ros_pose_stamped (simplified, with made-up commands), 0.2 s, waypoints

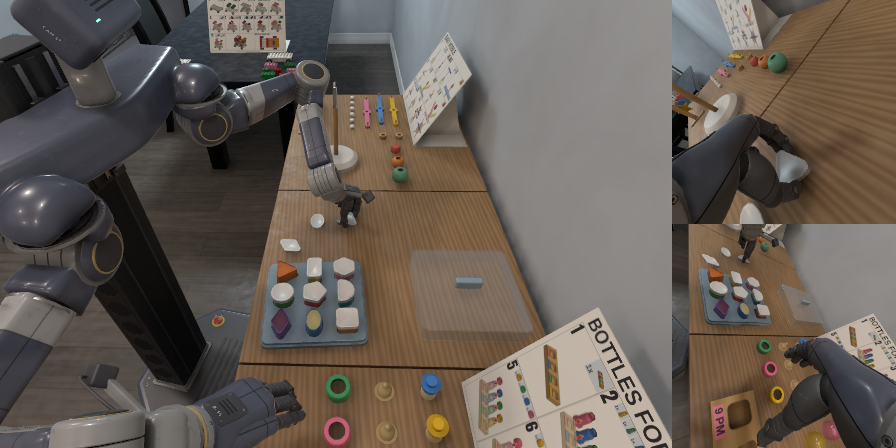R 400 -361 212, 0 0 -100, 50 86 0, 96, tips 15 -12 123, 21 106 124, 4 106 125, -13 107 122, -28 104 102. L 407 297 15, 0 1 -100, -21 -98 -1, 42, tips 15 -15 124, 24 -67 125, 6 -78 125, -10 -40 63, -21 -39 57. Camera 564 -514 759, -17 71 -68, 97 22 -2
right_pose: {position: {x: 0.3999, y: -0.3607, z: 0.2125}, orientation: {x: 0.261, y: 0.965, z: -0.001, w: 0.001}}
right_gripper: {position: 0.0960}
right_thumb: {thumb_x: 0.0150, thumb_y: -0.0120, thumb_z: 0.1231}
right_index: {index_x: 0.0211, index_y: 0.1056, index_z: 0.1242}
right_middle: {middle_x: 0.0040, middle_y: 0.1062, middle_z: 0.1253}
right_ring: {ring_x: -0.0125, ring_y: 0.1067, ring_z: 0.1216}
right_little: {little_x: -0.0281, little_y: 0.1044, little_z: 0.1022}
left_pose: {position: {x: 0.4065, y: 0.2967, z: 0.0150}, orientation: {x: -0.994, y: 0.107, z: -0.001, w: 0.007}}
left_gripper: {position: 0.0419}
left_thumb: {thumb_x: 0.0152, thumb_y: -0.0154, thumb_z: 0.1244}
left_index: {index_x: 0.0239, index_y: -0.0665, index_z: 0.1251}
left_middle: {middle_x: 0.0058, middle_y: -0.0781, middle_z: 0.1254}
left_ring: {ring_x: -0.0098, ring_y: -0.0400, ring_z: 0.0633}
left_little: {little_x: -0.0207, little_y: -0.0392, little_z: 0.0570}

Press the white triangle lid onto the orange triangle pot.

right_pose: {position: {x: 0.4000, y: -0.3604, z: 0.2126}, orientation: {x: 0.261, y: 0.965, z: -0.001, w: 0.001}}
left_pose: {position: {x: 0.4071, y: 0.2972, z: 0.0146}, orientation: {x: -0.994, y: 0.106, z: -0.001, w: 0.009}}
left_gripper: {position: 0.0269}
left_thumb: {thumb_x: 0.0159, thumb_y: -0.0329, thumb_z: 0.1215}
left_index: {index_x: 0.0228, index_y: -0.0590, index_z: 0.1230}
left_middle: {middle_x: 0.0058, middle_y: -0.0661, middle_z: 0.1224}
left_ring: {ring_x: -0.0098, ring_y: -0.0401, ring_z: 0.0609}
left_little: {little_x: -0.0209, little_y: -0.0392, little_z: 0.0546}
